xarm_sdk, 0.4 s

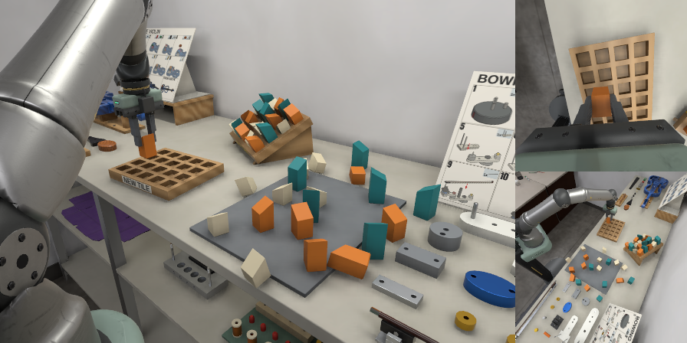R 671 -188 115, -1 0 -100, 44 -90 -1, 31. Base. Camera -256 -128 406, 85 -34 -41, -38 -92 -4
arm.set_servo_cartesian([671.1, -188.1, 114.9, -179.7, 0.5, 26.2])
arm.set_gripper_position(238)
base.move(0.0, 0.0, 0.0)

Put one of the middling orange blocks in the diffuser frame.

arm.set_servo_cartesian([739.9, -163.4, 94.7, -180.0, -0.1, 30.4])
arm.set_gripper_position(164)
base.move(0.0, 0.1, 0.0)
